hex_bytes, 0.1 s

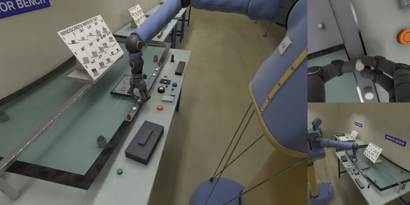R -92 657 817, -1 100 -1, 81 0 -59, 10, tips 0 -18 158, 15 14 160, -15 14 160. Base. Camera 701, 0 63 78, 100 0 0

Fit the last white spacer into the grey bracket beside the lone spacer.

800800800800800800ECF8007B481B80084481B80083B80A800800800
